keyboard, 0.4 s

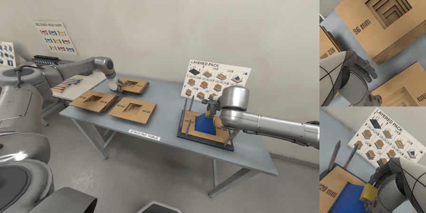R 275 416 412, 1 100 8, 33 -8 94, 32, tips 15 26 134, 26 74 135, 7 75 135, -11 46 60. L -304 434 719, 23 60 77, 18 -80 57, 38, tips 14 -23 134, 26 -78 136, 7 -78 135, -11 -43 71. Base. Head 14 41. Camera 552, 0 66 75, 100 0 0

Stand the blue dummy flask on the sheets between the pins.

R> f2 s1 z5 thumb -1 -30 9 index 2 18 4 middle 1 16 5
